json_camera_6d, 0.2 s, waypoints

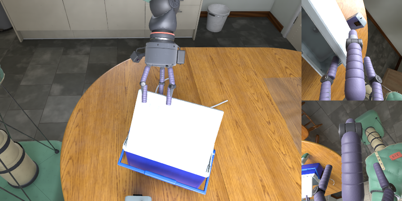R -630 136 229, -3 66 75, -100 3 -7, 102. L 19 -4 583, -7 99 15, -23 13 -96, 61. Camera 1515, 3 -66 -75
{"right": {"position": [-0.630, 0.136, 0.229], "rotation": [0.067, 0.754, -0.654, -0.997, 0.029, -0.068], "gripper": 0.102}, "left": {"position": [0.019, -0.004, 0.583], "rotation": [0.971, 0.097, -0.219, -0.230, 0.126, -0.965], "gripper": 0.061}}

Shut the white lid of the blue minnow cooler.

{"right": {"position": [-0.630, 0.136, 0.229], "rotation": [0.067, 0.753, -0.655, -0.997, 0.030, -0.068], "gripper": 0.102}, "left": {"position": [0.035, -0.004, 0.657], "rotation": [0.975, 0.094, -0.199, -0.201, 0.008, -0.980], "gripper": 0.061}}
